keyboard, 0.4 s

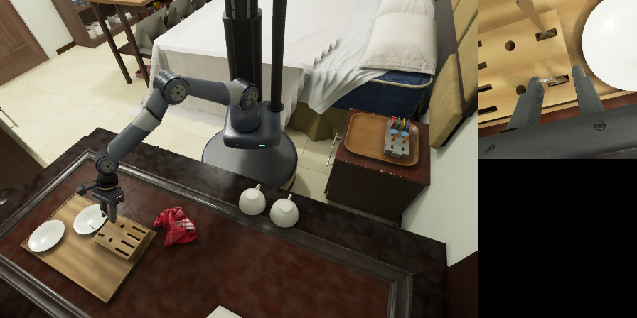R -553 810 454, -22 87 -45, -90 -1 43, 34. Base. Camera 996, -6 75 65, 100 8 0

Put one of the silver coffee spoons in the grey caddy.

> f7 x27
